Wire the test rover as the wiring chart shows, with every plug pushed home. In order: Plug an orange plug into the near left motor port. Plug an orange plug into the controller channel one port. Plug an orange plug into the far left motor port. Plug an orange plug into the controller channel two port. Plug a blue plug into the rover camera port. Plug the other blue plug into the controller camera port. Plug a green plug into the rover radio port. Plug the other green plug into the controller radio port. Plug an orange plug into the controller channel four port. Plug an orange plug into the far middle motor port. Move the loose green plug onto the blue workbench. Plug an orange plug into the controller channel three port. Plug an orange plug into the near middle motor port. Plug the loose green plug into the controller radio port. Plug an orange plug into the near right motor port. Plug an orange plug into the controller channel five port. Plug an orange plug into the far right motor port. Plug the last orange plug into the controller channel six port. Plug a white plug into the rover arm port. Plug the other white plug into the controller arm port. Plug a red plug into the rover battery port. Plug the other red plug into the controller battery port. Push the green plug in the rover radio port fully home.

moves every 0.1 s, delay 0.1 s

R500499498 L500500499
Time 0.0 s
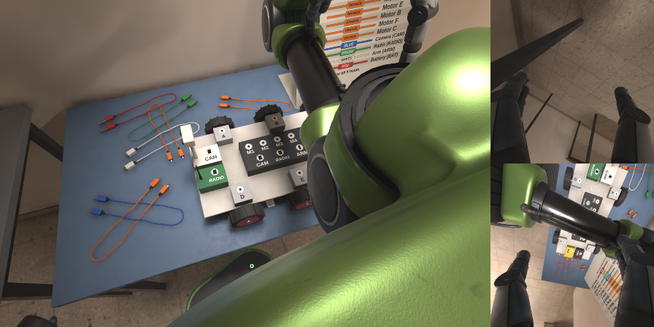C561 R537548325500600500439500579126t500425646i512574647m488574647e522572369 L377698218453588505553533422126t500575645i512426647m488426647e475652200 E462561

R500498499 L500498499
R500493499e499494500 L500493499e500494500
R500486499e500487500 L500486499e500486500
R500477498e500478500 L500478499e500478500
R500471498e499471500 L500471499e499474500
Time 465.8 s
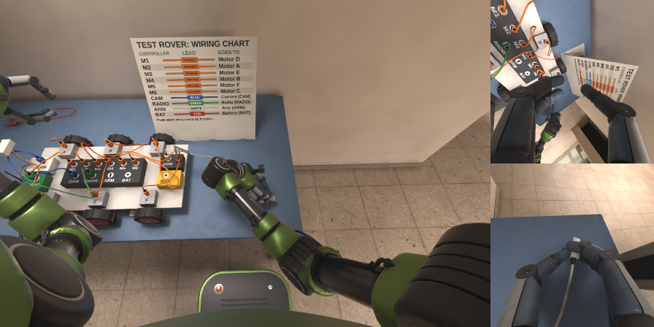C560 R520699332570564469485471405002t500490644i512500643m488516647e536653267 L373614359531580551524442577025t500521646i512480647m488479646e400639278 E499560

hold
hold
R497488498
R491476497501500501500
R477461493501498506500
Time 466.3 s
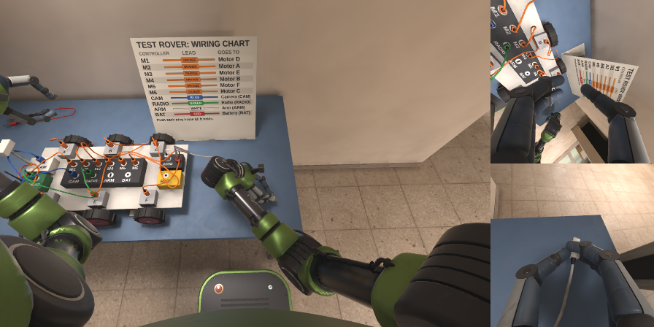C560 R519696331570564469485471405002t500490644i512500643m488516647e536652267 L373614359531580551524442577025t500521646i512480647m488479646e400639278 E499560

R462454488502497512500
R448452485502495520500
R438454483503494525500t500508497i500498499m500484494
R432458485503492529500t500511496i500496498m500482493
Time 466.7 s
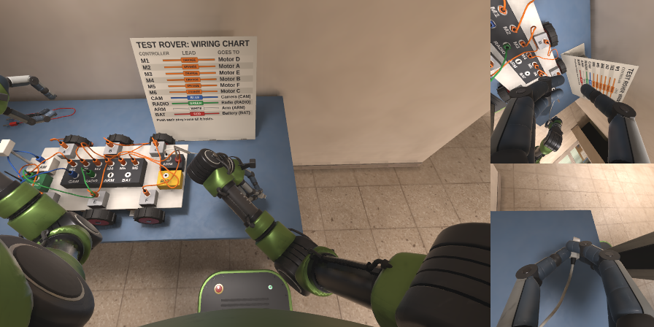C560 R504682328559577474495472404001t500490644i512500643m488516647e533652267 L373614359531580551524442577025t500521646i512480647m488479646e400639278 E499560

R428461487503492532500t500513494i500494497m500480492
R426465491504491535500t500516492i500493496m500479490
R424468495504491537500t500518490i500492495m500477489
R422473500504491538500t500520490i500491495m500475488
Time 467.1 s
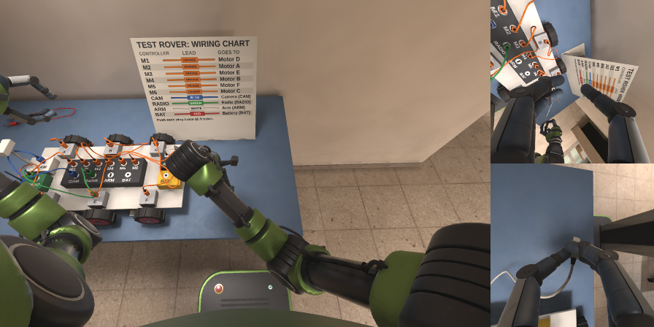C560 R480671325530594483514478403000t500491643i512497642m488516647e528650268 L373614359531580551524442577025t500521646i512480647m488479646e401639278 E499560

R421477503504491538500m500474488
R421482507504491537500
R420486511504492535500
R420489515504492533500
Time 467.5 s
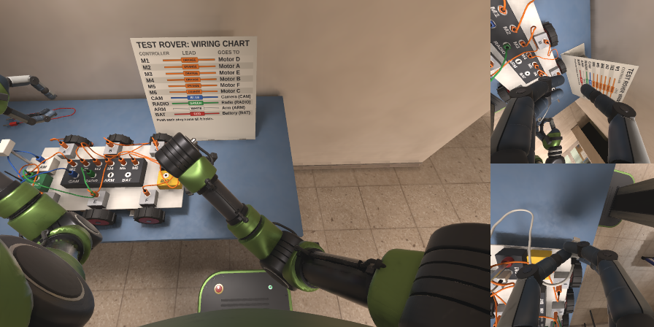C560 R454664327492599489530491405000t500491643i512496641m488516647e524648270 L373614359531580551524442577025t500521646i512480647m488479646e401639278 E499560

R420491517503493530500
R420494520503494527500
R420497522503495525500
R419502523503495523500
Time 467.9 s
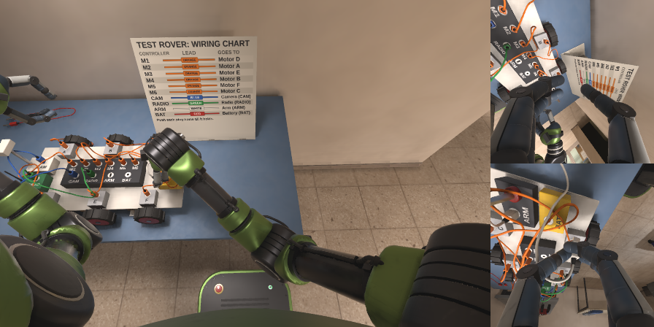C560 R427662333464593490538505408000t500491643i512496642m488516647e517644274 L373614359531580551524442577025t500521646i512480647m488479646e401639278 E499560

R420505522503495522500t500522488i500492495m500477490
R423508521503496520500
R428512520502497518500
R439517518502498514500
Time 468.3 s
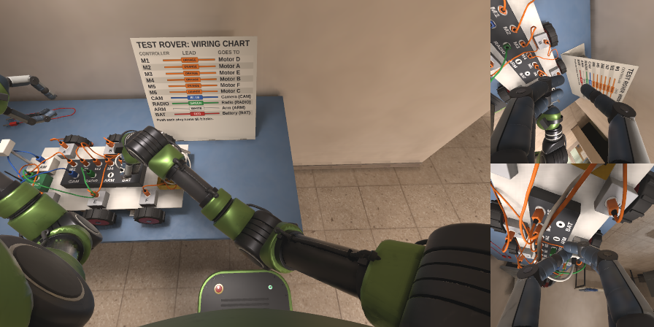C560 R404664340447584489541514410000t500492643i512496642m488517647e510639279 L373614359531580551524442577025t500521646i512480647m488479646e401639278 E499560

R451521515502498510500
R466523511
R478522506501500504500
R489518503
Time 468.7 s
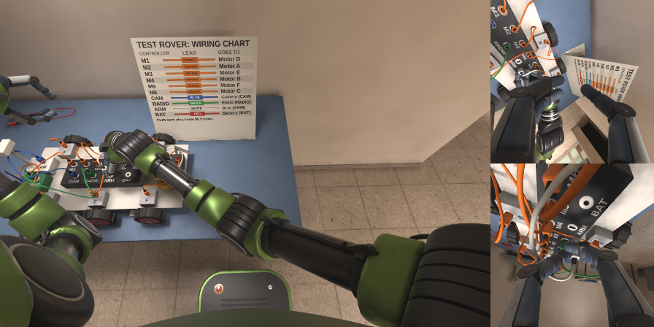C560 R388670344439579489541520411000t500492643i512497642m488517647e501630284 L373614359531580551524442577025t500521646i512480647m488479646e401639278 E499560

R496513501
R499507501t500516492i500495498m500479492
Rt500510495i500499500m500484494
Rt500508497i500501501m500487495
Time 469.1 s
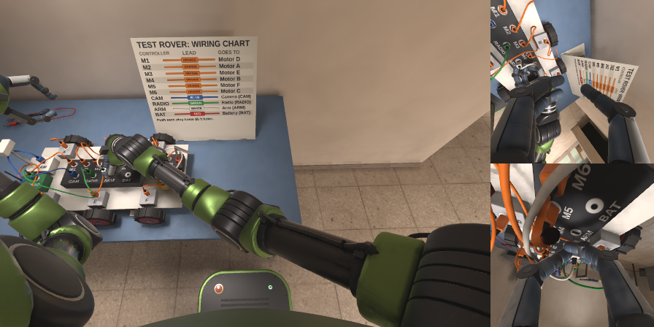C560 R385674345438578490541521411000t500492643i512497642m488517648e498626286 L373614359531580551524442577025t500521646i512480647m488479646e401639278 E499560

Rm500486495
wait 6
R501498498
hold
hold
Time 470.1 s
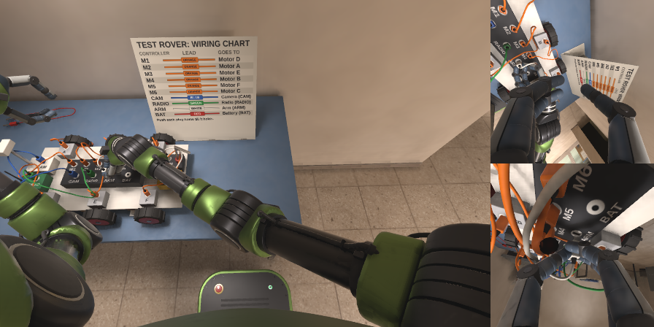C560 R385674345438578490540521411000t500491644i512498643m488517648e498626286 L373614359531580551524442577025t500521646i512480647m488479646e401639278 E499560

hold
R502501500498501502500
R502504501496502504500
R503506502496502505500
R502506500
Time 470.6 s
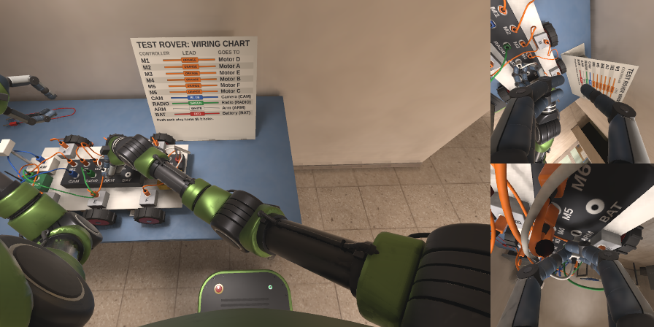C560 R385675345437577489539520410000t500491644i512498643m488517648e498626286 L373614359531580551524442577025t500521646i512480647m488479646e401639278 E499560

R501506499
R501507498
R501507498
R501508498t500510495i500498499m500485494
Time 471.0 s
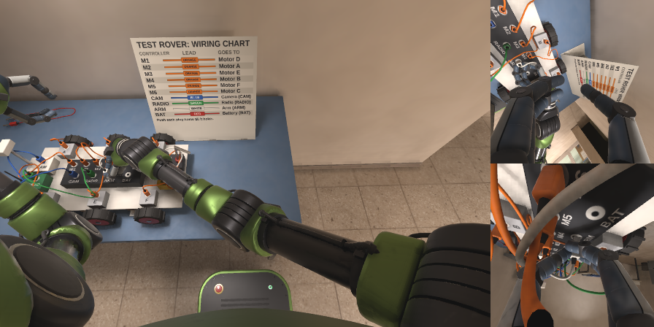C560 R385677346434574488538519409000t500491644i512498643m488517648e499626286 L373614359531580551524442577025t500521646i512480647m488479646e401639278 E499560

R501509499t500513494i500496498m500483494
R501510499500500499500t500515492i500494497m500481493
Rt500518491i500493496m500479492
Rt500520489i500491495m500477490
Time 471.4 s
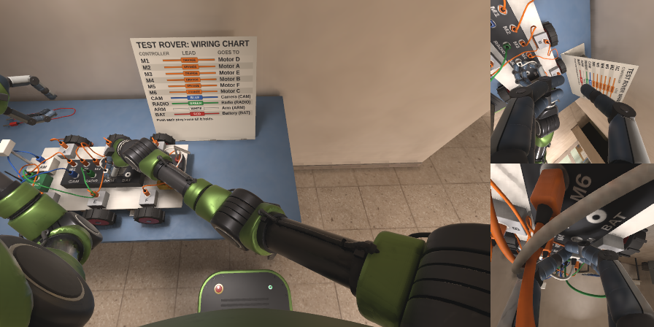C560 R385678346433574488538520409000t500491643i512497642m488517647e498626287 L373614359531580551524442577025t500521646i512480647m488479646e400639278 E499560

Rt500522488i500490494m500475489
hold
Rt500521488
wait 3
R503507497
hold
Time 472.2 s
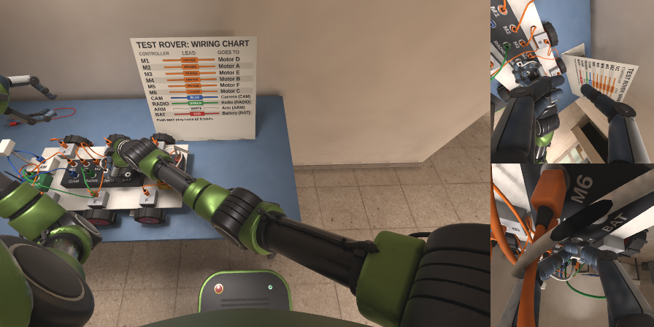C560 R385678347434574488538519409000t500492643i512496642m488517647e497625287 L373614359531580551524442577025t500521646i512480647m488479646e400639278 E499560

hold
R502508498
hold
hold
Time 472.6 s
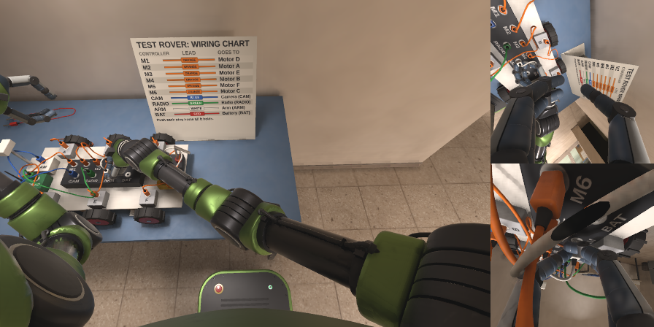C560 R385678346433574488538520409000t500492643i512496642m488517647e498626287 L373614359531580551524442577025t500521646i512480647m488479646e400639278 E499560

hold
R502507497
hold
R502508497
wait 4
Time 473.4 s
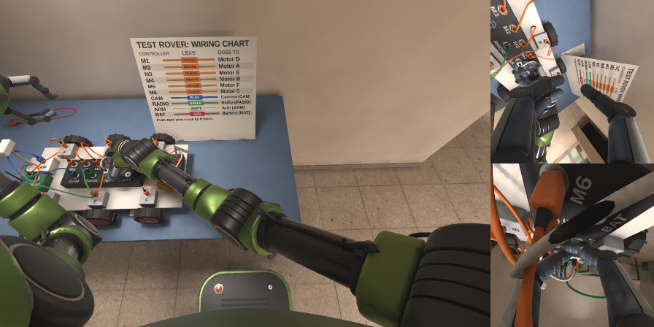C560 R385678346433574488538520409000t500492643i512496642m488517647e498626287 L373614359531580551524442577025t500521646i512480647m488479646e400639278 E499560

R502504498t500519490i500492496m500476491
R502499498i500493496m500477491
Rt500512494i500500499m500483493
R501499498t500498500i500513503m500494497
Rt500488502i500521504m500502499
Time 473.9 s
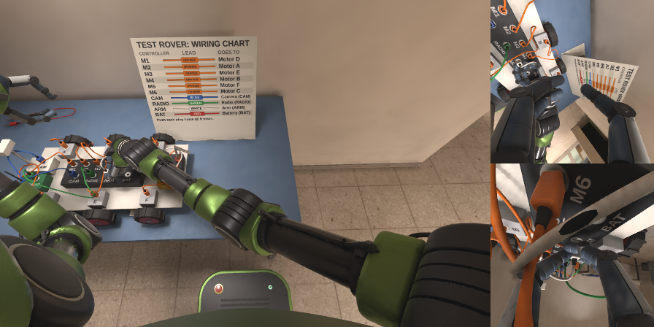C560 R385678346434574488538519409000t500492643i512497642m488517647e498626287 L373614359531580551524442577025t500521646i512480647m488479646e401639278 E499560

Rt500487503i500521505m500503500
Rt500487502i500519504m500504500
Rt500493501i500508501m500502500
Rt500499500i500503500
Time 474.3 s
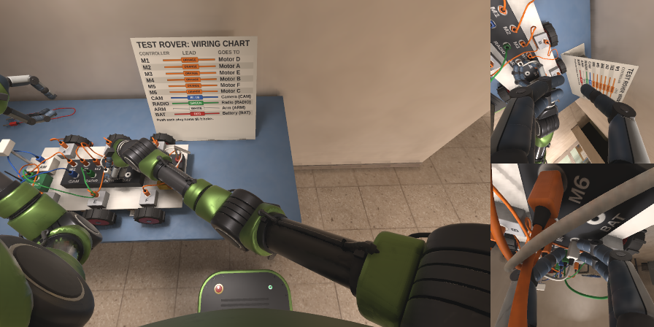C560 R385678346434575488538519409022t500480645i512517646m488519647e498626286 L373614359531580551524442577025t500521646i512480647m488479646e401639278 E499560

R501498499
R501495498502499496500t500502500
R500491497504499490500
R498488496507497482500
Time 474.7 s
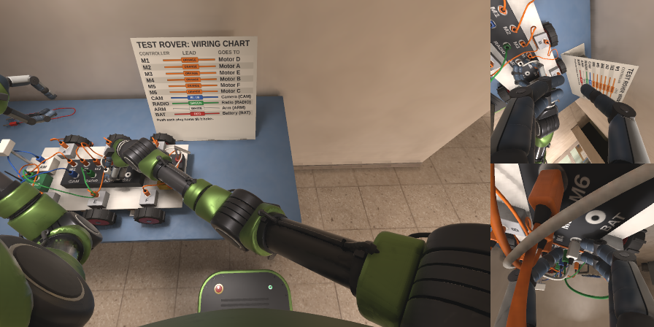C560 R385678346436576489539519410025t500478645i512520646m488520647e498625286 L373614359531580551524442577025t500521646i512480647m488479646e401639278 E499560

R497486495509497477500
R497488495510496475500
R498489496510497476500
R499493497508497481500
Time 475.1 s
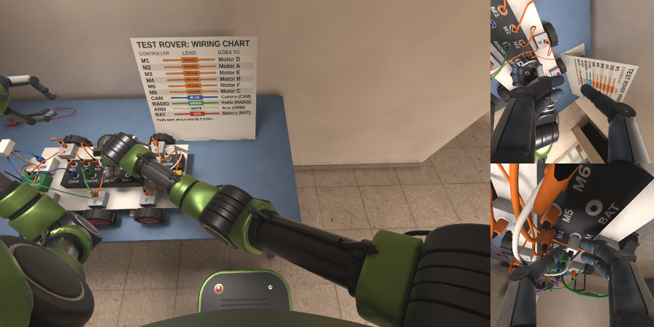C560 R385675345453588493545517412025t500479646i512520646m488520646e491619286 L373614359531580551524442577025t500521646i512480647m488479646e401639278 E499560

R500495498506498487500t500504500i500496500m500496500
R501497498503499493500t500505500m500495500
Rt500505500i500496500
Rt500505500i500496500m500495500
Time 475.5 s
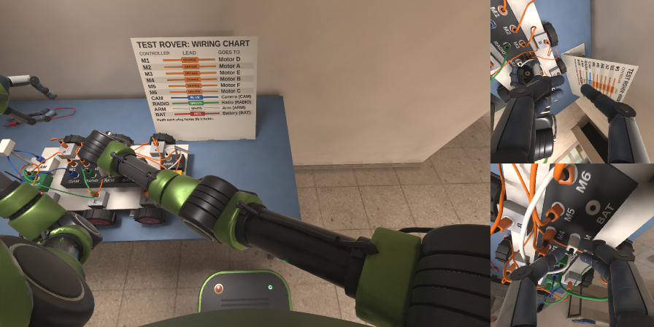C560 R384673345469595499550515415019t500481646i512518646m488517647e485610287 L374614359531580551524442577025t500521646i512480647m488479646e401639278 E499560

Rt500505500i500496500m500495500
Rt500505500i500496500m500495500
Rt500505500i500495500m500495500
Rt500505500i500495500m500495500
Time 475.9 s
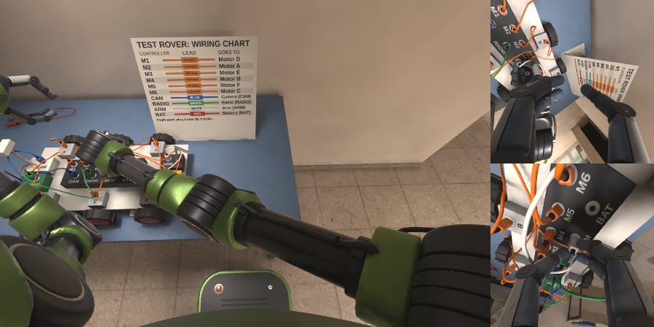C560 R384673345470595499550515415008t500488646i512513646m488511647e484609287 L374614359531580551524442577025t500521646i512480647m488479646e401639278 E499560

Rt500505500i500495500m500495500
Rt500501500i500495500m500500499
Ri500495500m500500499
Ri500495500
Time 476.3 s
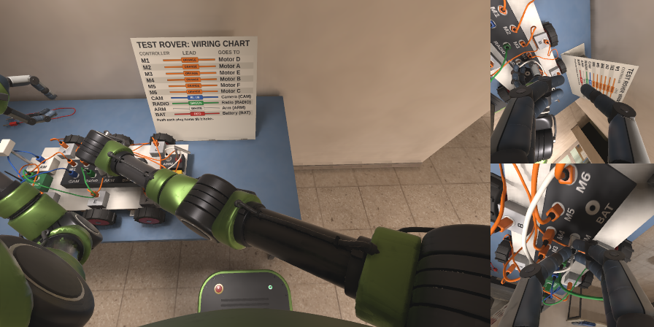C560 R384673345470595499550515415002t500491646i512508647m488510648e484609287 L373614359531580551524442577025t500521646i512480647m488479646e401639278 E499560

Ri500495500
R502502498i500495500
R502504498t500505498i500497499m500496499
R502506498t500513494i500492496m500490496
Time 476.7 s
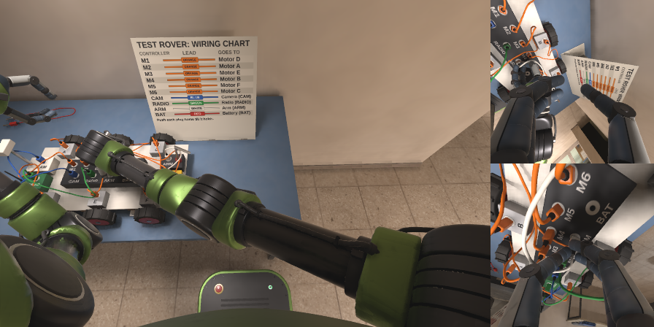C560 R384674345470595499550515415000t500490646i512503647m488511647e484609287 L373614359531580551524442577025t500521646i512480647m488479646e401639278 E499560

R502506499t500520489i500488492m500484493
R503507498t500521488i500486492m500482492
R504509499500500499500
R504509499
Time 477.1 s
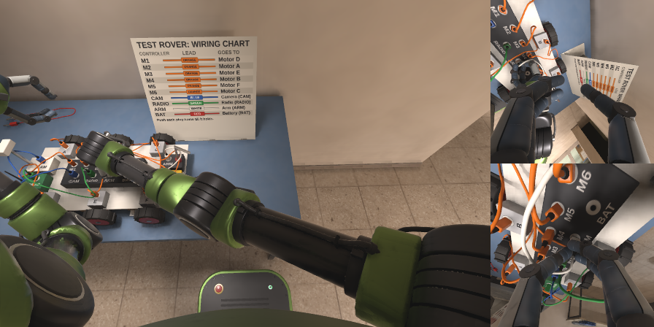C560 R384674345470595499550515415000t500492645i512502646m488511647e483608288 L373614359531580551524442577025t500521646i512480647m488479646e401639278 E499560

Rt500521489
hold
hold
Rt500524486i500485491m500479490
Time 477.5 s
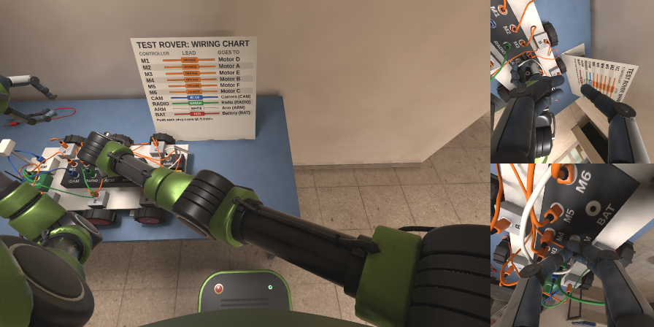C560 R384675345470595499550515415000t500492645i512501645m488511647e482606288 L373614359531580551524442577025t500521646i512480647m488479646e400639279 E499560

Rt500527483i500482489m500477488
Rm500476488
hold
R502506499t500527483
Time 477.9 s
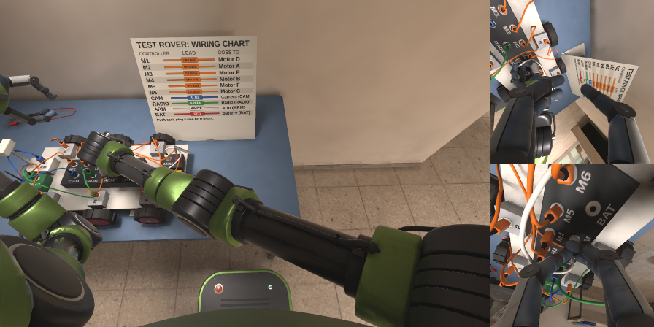C560 R384675345470595499550515415000t500493644i512497643m488512647e482606288 L373614359531580551524442577025t500521646i512480647m488479646e400639279 E499560

hold
R502506500
R502507500
hold
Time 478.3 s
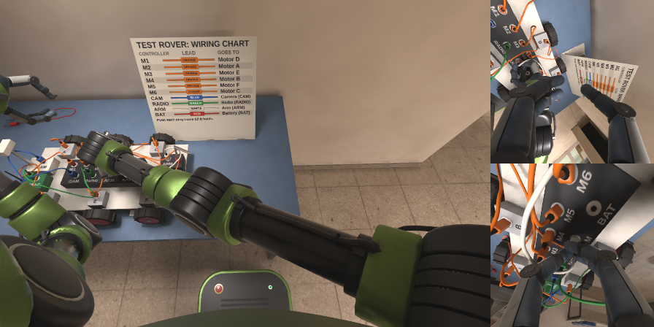C560 R383675345470595499550515415000t500493644i512497643m488513647e481605289 L373614359531580551524442577025t500521646i512480647m488479646e400639279 E499560

R503507499
hold
hold
hold
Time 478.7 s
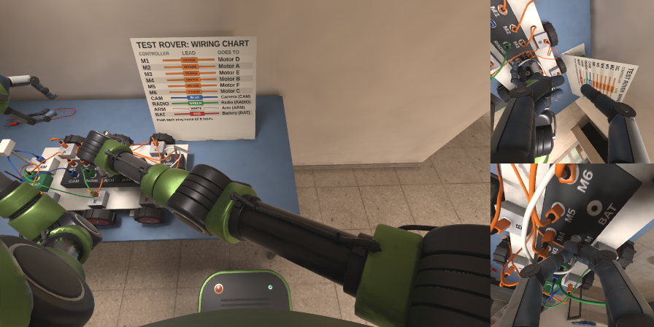C560 R383675346470595499550514415000t500494644i512497643m488513647e481603289 L373614359531580551524442577025t500521646i512480647m488479646e400639279 E499560

hold
R504508500
hold
R504508501
R504509501
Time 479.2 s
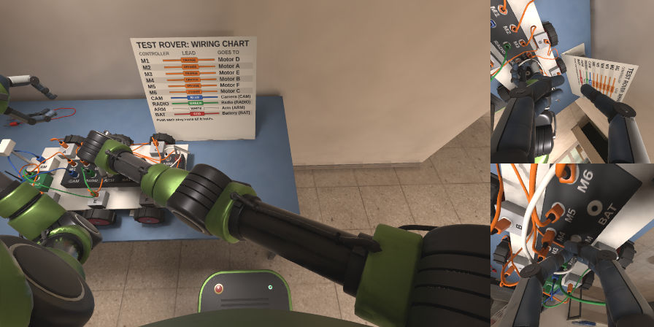C560 R383675346470595498550515415000t500494644i512497643m488513647e481603290 L373614359531580551524442577025t500521646i512480647m488479646e400639279 E499560

hold
R504510500
hold
R506510499t500524485
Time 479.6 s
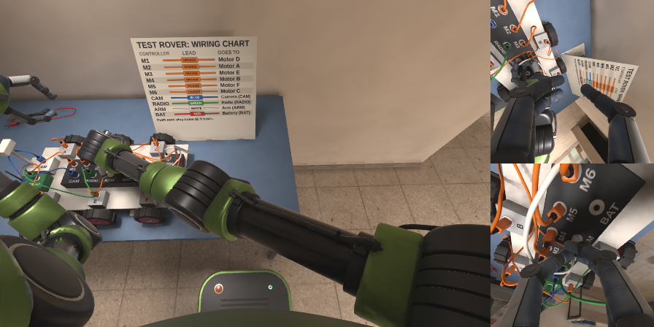C560 R383675346470595499550515415000t500495643i512497643m488513647e480601290 L373614359531580551524442577025t500521646i512480647m488479646e400639279 E499560

hold
hold
hold
R506504499
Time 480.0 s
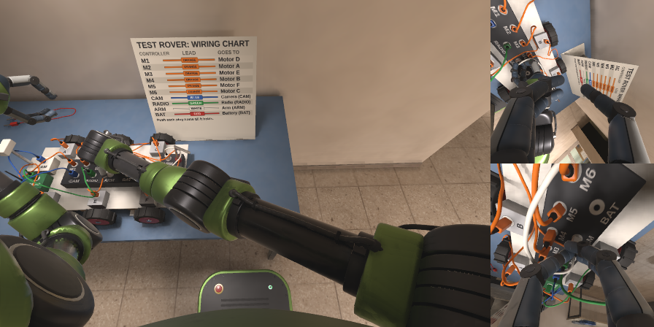C560 R383675346469595499550515415000t500495643i512497643m488513647e480601290 L373614359531580551524442577025t500521646i512480647m488479646e400639279 E499560

R506500499t500524486i500486492
R505499499t500515491i500494496m500482492
R505499499t500498499i500510501m500496497
Rt500485502i500519502m500506499
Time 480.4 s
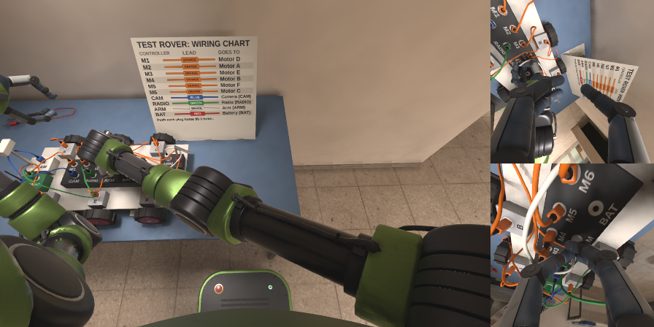C560 R384675346470595498550514415000t500495643i512499644m488513647e482604289 L373614359531580551524442577025t500521646i512480647m488479646e401638278 E499560

Rt500483503i500520503m500508500
Rt500483503i500516503m500509501
Rt500488501m500505500
Rt500491501m500501500
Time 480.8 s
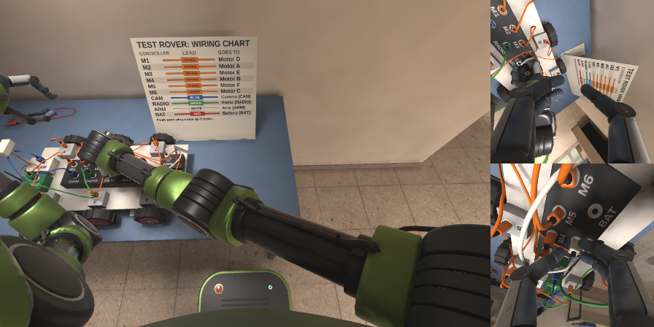C560 R384675346471596499550515415023t500479646i512518646m488520647e483606288 L373614359531580551524442577025t500521646i512480647m488479646e401639278 E499560

R502497498t500494500i500502500m500501500
R503495499
R506493499t500498500
R510489500t500500501
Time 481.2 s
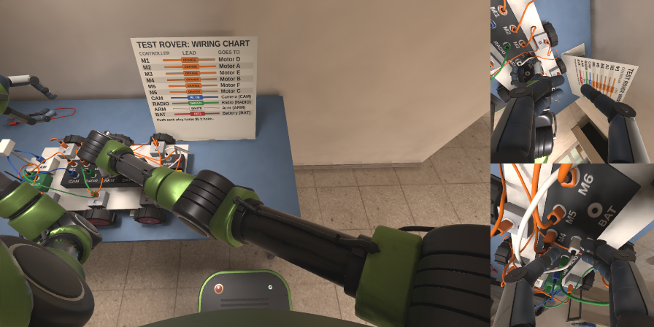C560 R384675346471596499550515415031t500473646i512520647m488521647e483607288 L373614359531580551524442577025t500521646i512480647m488479646e401639278 E499560

R514484500t500501500
R517479500t500503500
R520477500t500503500
R520478500t500504500
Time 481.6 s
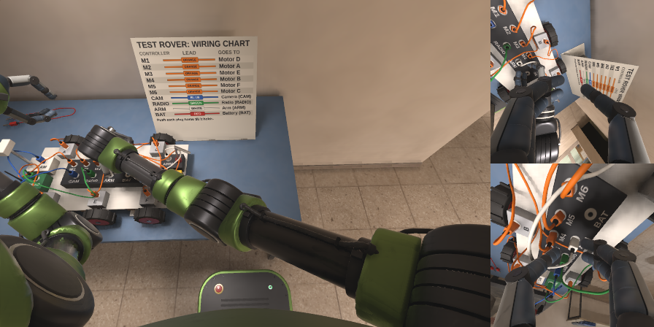C560 R389669346470596500550515415029t500475646i512521647m488521647e489616286 L374614359531580551524442577025t500521646i512480647m488479646e401639278 E499560

R518480500
R513484499
R509489499
R505494499
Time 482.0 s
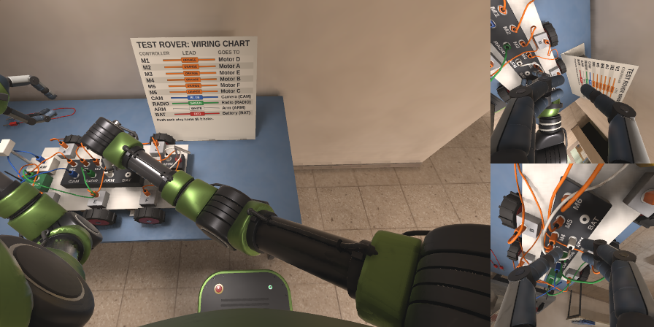C560 R393663346470596499550515415027t500477646i512521647m488521647e492620285 L373614359531580551524442577025t500521646i512480647m488479646e401639278 E499560

hold
R502498499
hold
hold
hold
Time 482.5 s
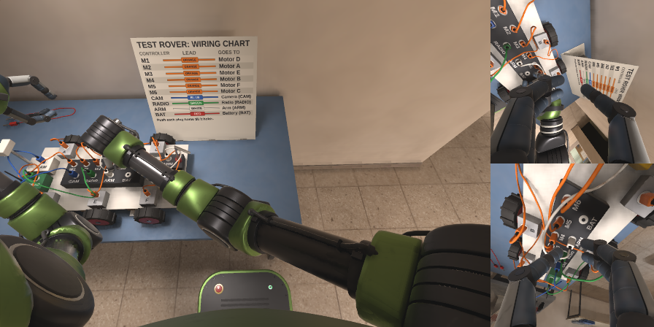C560 R394663346471596499550515415027t500478646i512521647m488521647e492621285 L373614359531580551524442577025t500521646i512480647m488479646e401639278 E499560

R501495499
R501489499
R501478499
R503468499
R512459500501502500500
